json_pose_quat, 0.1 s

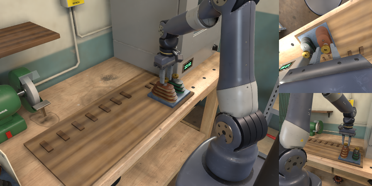R 435 -166 1004, 0 0 -100, 14 99 0, 34. Base. Camera -35 562 1536, 53 -62 -58, -76 -65 0
{"arm": {"position": [0.435, -0.166, 1.004], "rotation": [0.001, -0.069, -0.998, -0.001], "gripper": 0.034}, "base": [0.000, 0.000, 0.000]}

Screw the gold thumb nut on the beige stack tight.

{"arm": {"position": [0.435, -0.167, 1.005], "rotation": [0.001, 0.124, -0.992, -0.001], "gripper": 0.039}}
